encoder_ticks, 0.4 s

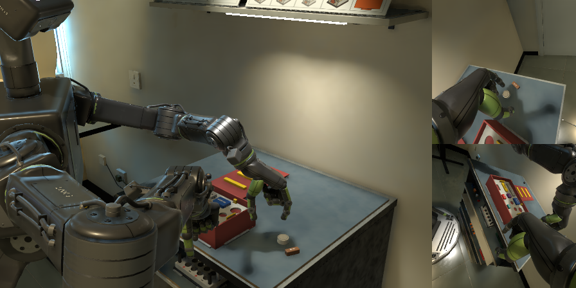R joints 107 67 -118 138 84 -40 1, 322 -145 105, 1 0 -100, 37 93 0, 24, tips 15 20 124, 15 74 125, 7 44 74, -10 40 66, -22 39 60. L joints 69 11 -72 93 40 -80 64, 517 -78 101, -4 -14 -99, -97 23 1, 35, tips 15 -12 124, 15 -81 125, 7 -43 74, -10 -40 66, -22 -39 59. Torso joints 380. Base. Camera 202 -884 640, 21 90 -38, 97 -24 -2
3262,2816,704,3614,3000,1597,2063,24,15,20,124,15,74,125,7,44,74,-10,40,66,-22,39,60,2833,2174,1227,3101,2507,1140,2780,35,15,-12,124,15,-81,125,7,-43,74,-10,-40,66,-22,-39,59,380,0,0,2048

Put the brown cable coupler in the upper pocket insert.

3262,2814,705,3615,2998,1597,2067,24,15,19,124,15,74,125,7,44,74,-10,40,66,-21,39,59,2791,2038,1210,2873,2373,1173,2930,36,16,-12,124,15,-81,125,7,-43,73,-10,-40,65,-21,-39,59,380,0,0,2048
